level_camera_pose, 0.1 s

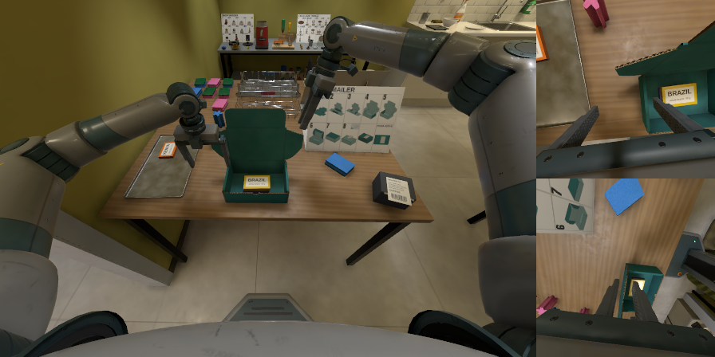R 126 371 569, -26 96 -10, 1 -10 -99, 30. L -221 488 480, 0 100 9, 100 0 3, 124. Base. Head 0 50. Camera 1401, 0 77 64, 100 0 0
R532593392474596490501490401030 L445622370500600509600500503124 B500500500 E500500

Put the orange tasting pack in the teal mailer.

L430622372499599512600500503121
